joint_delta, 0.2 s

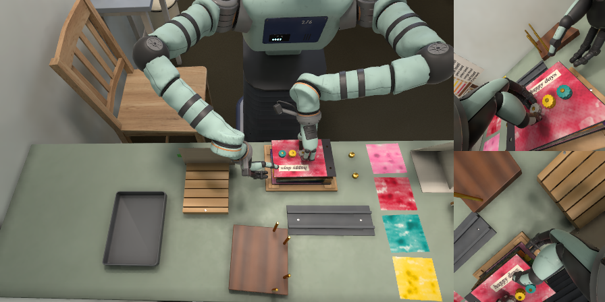R joints 111 61 -105 95 143 -54 141, 563 -85 90, 0 90 -43, 1 -43 -90, 50, tips 12 8 104, 20 70 105, 5 70 105. L joints 113 39 -92 114 95 -105 150, 503 20 90, 0 0 -100, -97 -25 0, 16, tips 13 -23 104, 20 -52 105, 5 -51 105. Torso joints 150. Base. Camera 892 -164 883, -45 -6 -89, -2 100 -5

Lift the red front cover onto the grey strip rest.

R500500500500500500500501t500500500i500499500m500500500 L498508503497498504487485t501490498i499505498m501505497 B500500500
